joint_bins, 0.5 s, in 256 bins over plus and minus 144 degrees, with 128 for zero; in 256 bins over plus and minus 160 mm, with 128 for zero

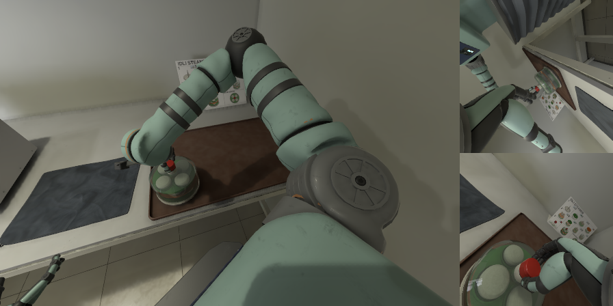R joints 104 48 -104 120 98 -101 164, 428 -132 1142, 0 1 -100, 81 -58 0, 34, tips 13 17 104, 18 64 106, 3 64 105. L joints -8 75 -15 127 -36 26 0, 369 225 1141, 90 -38 -21, 39 92 0, 81, tips 13 10 103, 18 -89 104, 3 -90 105. Torso joints 416. Base. Head -44 47. Camera 53 -52 1549, 49 -48 -73, -69 -72 1

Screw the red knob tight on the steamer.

117 141 136 134 106 151 80 145 128 124 128 128 131 128 128 131 128 128 128 128 128 128 128 128 255 128 128 128 128 128 128 128 128 128 128 128 128 128 128 128
